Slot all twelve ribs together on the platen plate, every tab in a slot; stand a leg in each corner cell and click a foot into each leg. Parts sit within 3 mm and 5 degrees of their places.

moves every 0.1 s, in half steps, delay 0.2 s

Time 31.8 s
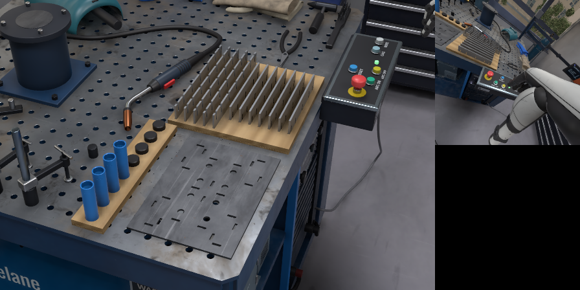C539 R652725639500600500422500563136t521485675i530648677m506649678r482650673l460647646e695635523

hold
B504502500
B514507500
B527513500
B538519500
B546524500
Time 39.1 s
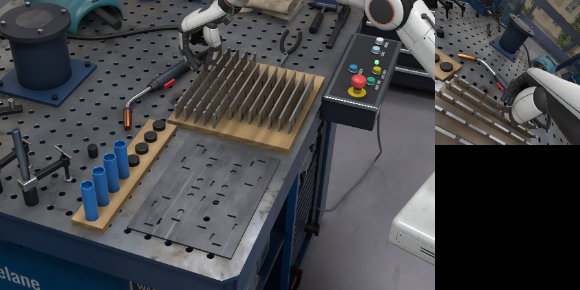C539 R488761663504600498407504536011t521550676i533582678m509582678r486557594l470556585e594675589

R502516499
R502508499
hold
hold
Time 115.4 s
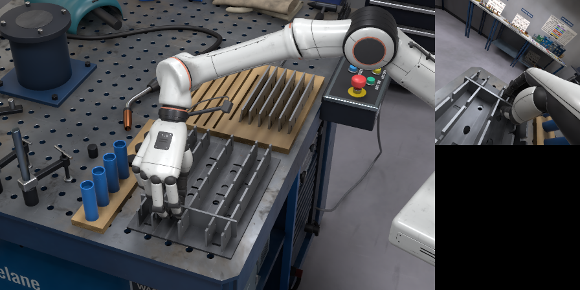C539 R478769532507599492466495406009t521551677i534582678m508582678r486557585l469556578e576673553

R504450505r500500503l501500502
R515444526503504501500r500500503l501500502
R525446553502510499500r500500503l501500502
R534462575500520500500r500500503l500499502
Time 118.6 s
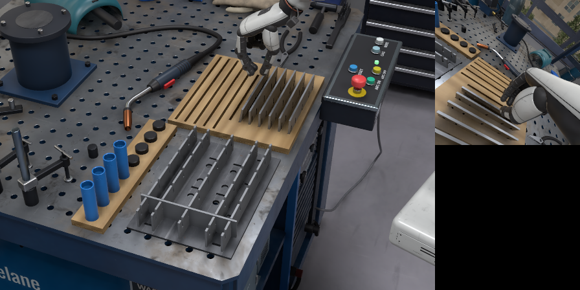C539 R528756653503600498407504537010t521551677i534582678m509582678r486557594l469555585e619648575

R501506497
hold
hold
hold
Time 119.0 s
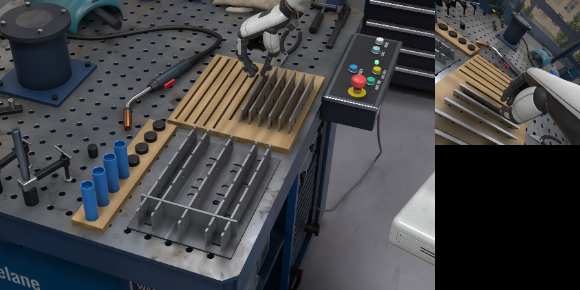C539 R528757653504600499407504537010t521551677i534582678m509582678r486557594l469555585e618648575

hold
hold
R499500498
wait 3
R503514497
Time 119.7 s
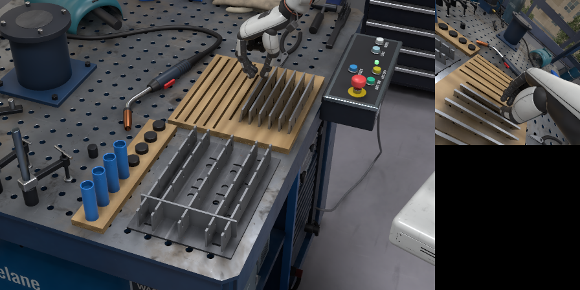C539 R527758653504600499407504537010t521551677i534582678m509582678r486557594l469555585e618648575

R503530497
R501538497
R498534501
R498524501
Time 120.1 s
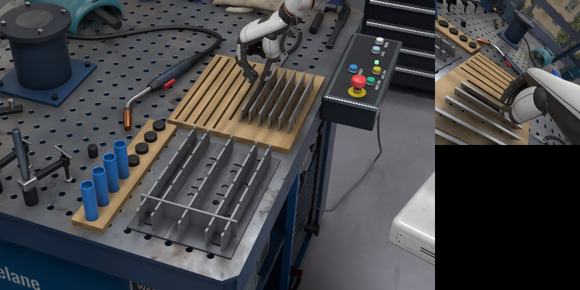C539 R527763653504600499407504537010t521551677i534582678m509582678r486557594l469555585e617649577

R498516501
hold
hold
hold
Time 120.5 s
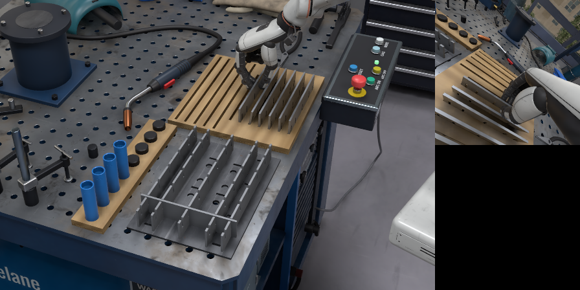C539 R527767653504600499407504537010t521551677i534582678m509582678r486557594l469555585e615651578

Rt500503500i500497500m500497500
Rt500505500i500494500m500495500
Rt500505500m500495500
Rt500501500i500494500m500495500
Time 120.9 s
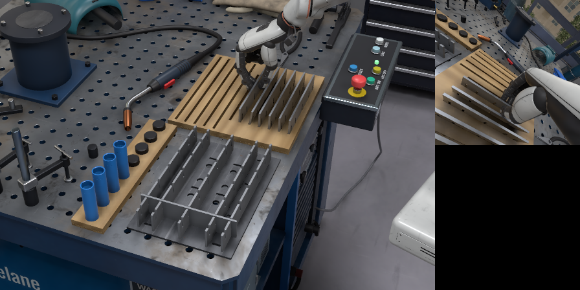C539 R527767653504600499407504537005t521553677i534580678m509579678r486557594l469555585e615651578

Rt501506498i499497499m500498499
Rt502518494i498492497m499493496r500500496l501501497
R502496499t503530488i497488494m499489493l501501496
R502488499t503531487i497485494m499487493r500500496
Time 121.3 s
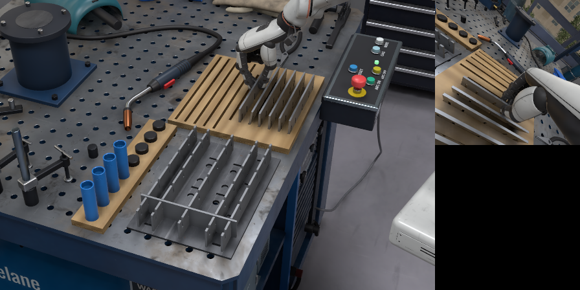C539 R527767653504600499407504537001t521554677i534576678m509577678r486557593l470555584e615651578

R500480500m499486493r500500496l501501496
R502468499502500506500i496484494r500500496
R504462499504500509500i496484493r500500496l501501497
R506458498504500511500t503530488r500501496l500501497
